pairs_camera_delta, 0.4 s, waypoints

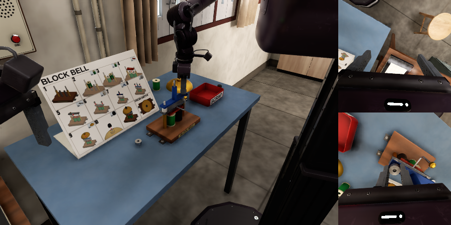R 59 -95 881, 0 83 56, -9 55 -83, 25. L -219 73 295, 0 83 56, -29 53 -79, 110. Base. Camera 1382, 0 -83 -56

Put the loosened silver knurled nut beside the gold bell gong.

R: position x=+0 y=-1 z=+1 rotation rx=-0.1 ry=-34.5 rz=-23.3 grip=-10 | L: position x=+0 y=+0 z=+0 rotation rx=-0.1 ry=+0.0 rz=+0.0 | base forward=+0 left=+0 turn_left=+0.0
